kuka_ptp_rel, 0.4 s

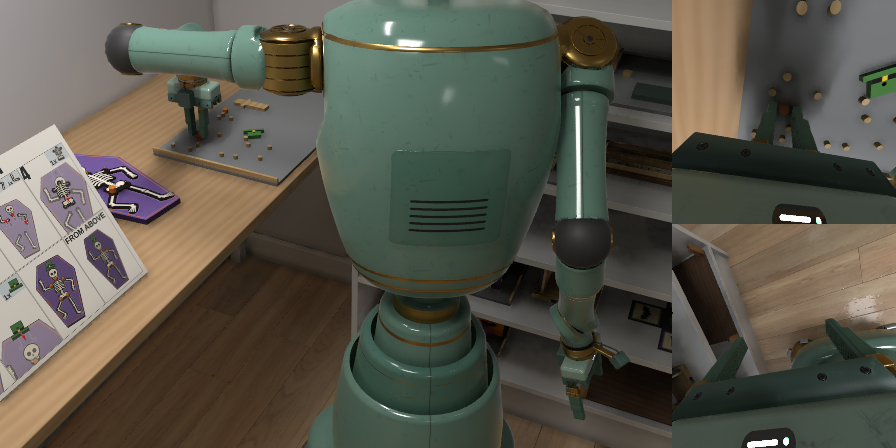R joints -41 -6 14 83 152 33 118, -29 -339 468, 0 -29 -96, -84 52 -16, 110. L joints 92 72 -100 89 111 -84 19, 478 471 811, 0 0 -100, -41 -91 0, 21. Torso joints 261. Base. Camera -1148 197 1648, 83 -2 -56, -3 -100 0

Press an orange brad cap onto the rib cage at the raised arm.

L: PTP_REL {A1 -0.69, A2 -0.37, A3 -0.06, A4 -0.46, A5 -0.48, A6 0.91, A7 -0.35}
